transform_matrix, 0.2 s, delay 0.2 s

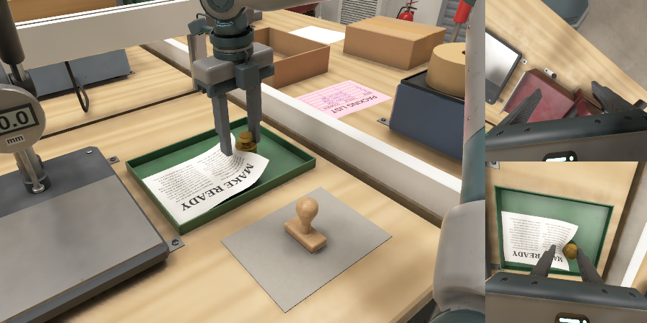R 327 -683 57, -2 -3 -100, -70 -71 4, 53. L 675 -75 245, 0 0 -100, 0 100 0, 128. Camera 213 -121 409, 16 -81 -57, -98 -17 -3
right matrix: 0.715 -0.699 -0.023 0.327 -0.699 -0.714 -0.033 -0.683 0.007 0.040 -0.999 0.057; gripper: 0.053
left matrix: -1.000 -0.001 -0.001 0.675 -0.001 1.000 -0.002 -0.075 0.001 -0.002 -1.000 0.245; gripper: 0.128

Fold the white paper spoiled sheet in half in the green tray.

right matrix: 0.722 -0.692 0.004 0.328 -0.692 -0.722 0.004 -0.683 0.000 -0.006 -1.000 0.055; gripper: 0.069
left matrix: -1.000 -0.001 -0.003 0.677 -0.001 1.000 0.003 -0.079 0.003 0.003 -1.000 0.244
